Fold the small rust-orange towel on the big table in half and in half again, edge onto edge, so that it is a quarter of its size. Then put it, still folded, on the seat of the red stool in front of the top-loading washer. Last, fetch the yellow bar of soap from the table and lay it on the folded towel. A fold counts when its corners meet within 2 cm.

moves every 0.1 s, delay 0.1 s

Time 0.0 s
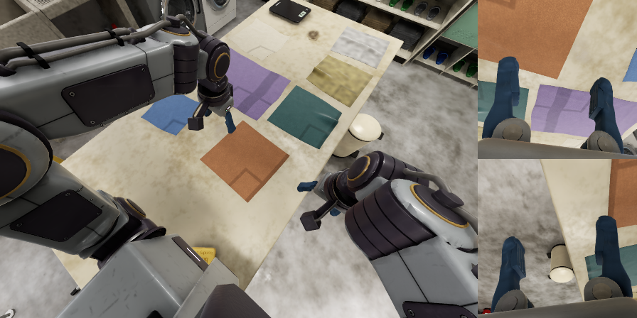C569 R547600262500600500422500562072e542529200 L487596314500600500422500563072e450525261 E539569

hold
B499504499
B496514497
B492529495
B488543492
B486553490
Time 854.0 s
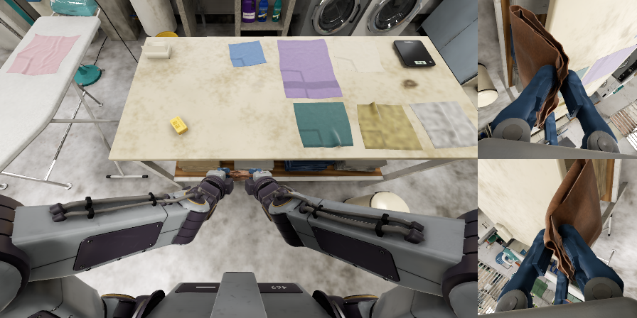C569 R511627286476576560500562421003e550532239 L490627286525576560500438579004e447533242 E500569

B496509488
B492517477
B489525466
R499500499 B486534456
B483541447
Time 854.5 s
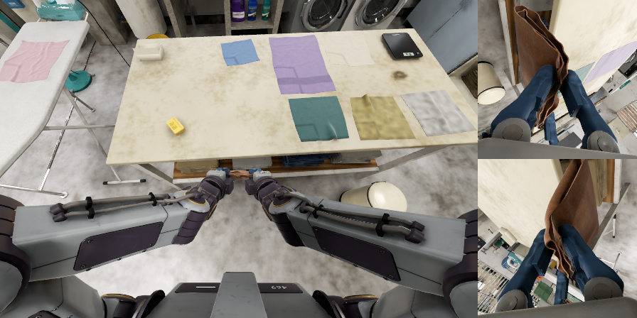C569 R511627286476576560500562421003e549532239 L491627286525576560500438579004e447533242 E500569

B481547438
B479553431
B478557425
B476561421
B476563418
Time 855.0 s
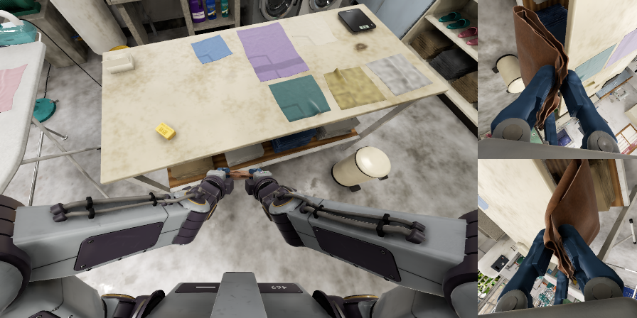C569 R511627286476576560500562421003e550532239 L490627286524576560500439579004e447533242 E500569

B476564417
B476563417
B476562419
B477560422
B478556427
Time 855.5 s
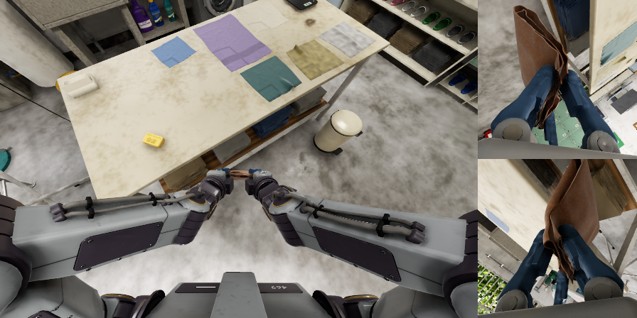C569 R511627286476576560500562421003e550532239 L490627286524576560500439579004e447533242 E500569

B480551433
B482545441
B484539449
B487531459
B490523469
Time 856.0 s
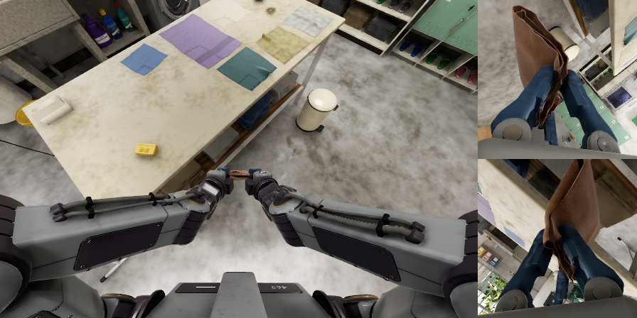C569 R511627286476576560500562421003e550532240 L490627286525576560500439579004e448533242 E500569

B494515480
B497507490
B495502493
B489502487
B480505476
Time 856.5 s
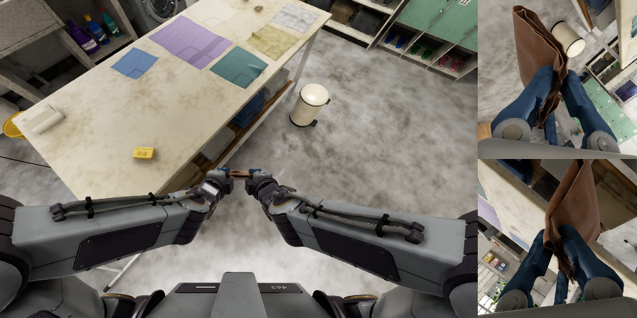C569 R511627286476576560500562421003e549532239 L490627286525576560500438579004e447533242 E500569

B471508464
B462511454
B455513444
B449515436
B445517430
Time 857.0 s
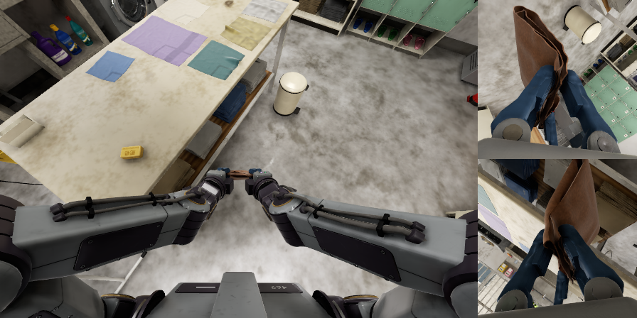C569 R511627286476576560500562421003e550532239 L490627286525576560500439579004e447533242 E500569

B440519425
L499500499 B437521420
B435521417
B435521417
B435521418
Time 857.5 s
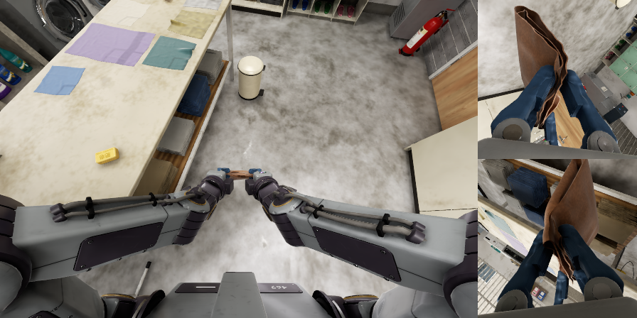C569 R511627286476576560500562421003e549532244 L490627286525576560500439579004e447533244 E500569

B436521419
B439519423
B443518428
B449516435
B455514442
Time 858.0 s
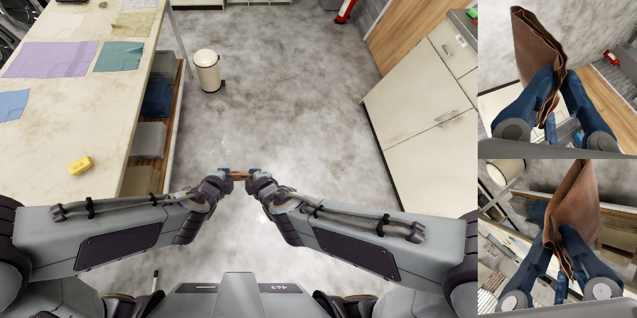C569 R511627286476576560500562421003e550532239 L490627286524576560500439579004e447533242 E500569

B461511451
B468509460
B477506471
B486503482
B494501492
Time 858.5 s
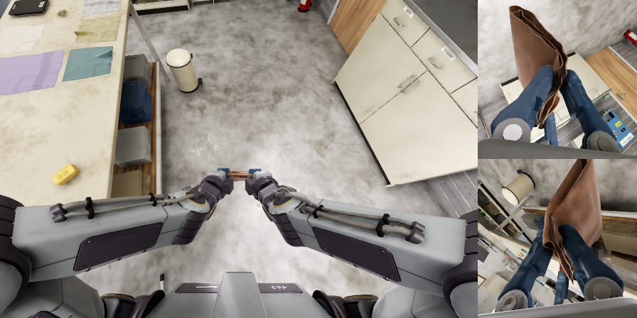C569 R511627286476576560500562421003e550532239 L490627286525576560500439579004e447533242 E500569

B495497493
B491492485
B482486473
B474482462
B466477452
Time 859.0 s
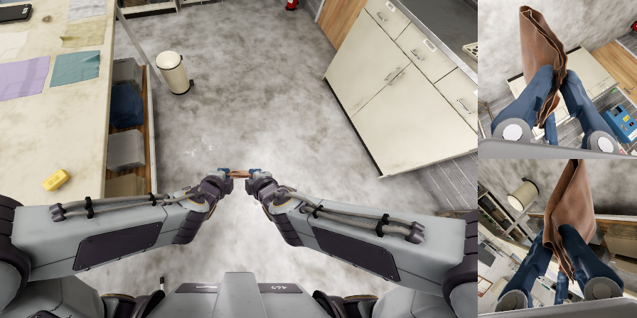C569 R511627286476576560500562421003e550532239 L490627286525576560500439579004e447533242 E500569

B461473443
B455470434
B451467428
B447465423
B445463420
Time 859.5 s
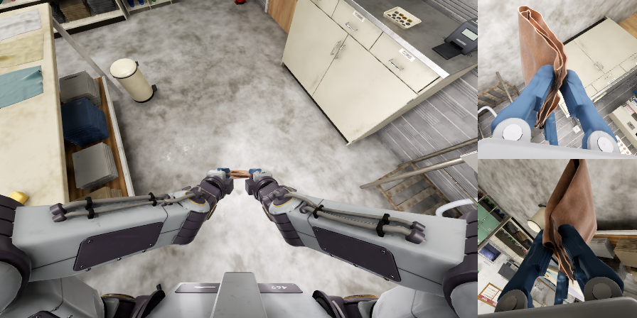C569 R511627286476576560500562421003e546532243 L490627286525576560500438579004e444533243 E500569

B443463417
B442463416
B443463417
B445464420
B448465424
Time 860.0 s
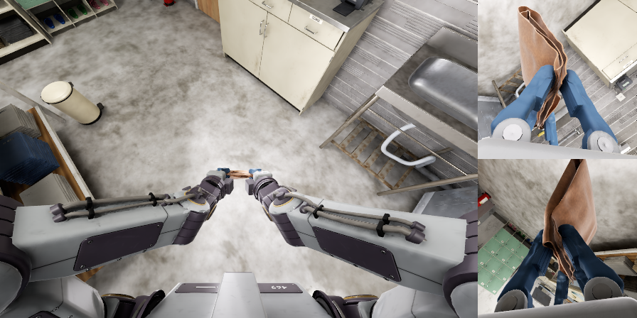C569 R511627286476576560500562421003e550532239 L490627286525576560500439579004e447533242 E500569

B451468429
B456471435
B462474443
B469478453
B475482463
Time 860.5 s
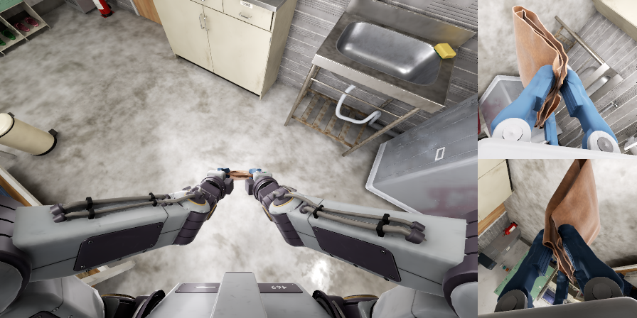C569 R511627286476576560500562421003e549532239 L491627286525576560500439579004e447533242 E500569

B482487473
B490492484
B497496493
B500494492
B500486483
